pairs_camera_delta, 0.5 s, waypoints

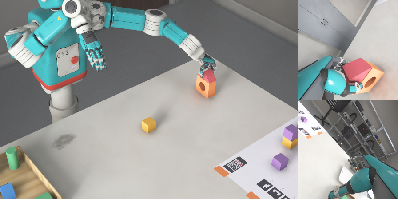R -146 -107 1417, 9 84 54, 50 43 -75, 63, tips 10 -8 81, 14 69 82, 3 70 83, -8 70 80, -19 69 68. L 214 -95 1833, -1 79 62, -85 32 -41, 37, tips 11 -6 82, 14 -53 83, 3 -53 83, -9 -52 81, -18 -48 73. Camera 1143, 1 -79 -62

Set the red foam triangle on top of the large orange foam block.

R: position x=+0 y=+0 z=+0 | L: position x=+1 y=-38 z=-30 grip=+27 thumb thumb_x=+0 thumb_y=+12 thumb_z=+0 index index_x=+0 index_y=-14 index_z=+0 middle middle_x=+0 middle_y=-15 middle_z=-1 ring ring_x=+0 ring_y=-15 ring_z=+0 little little_x=-1 little_y=-18 little_z=-3
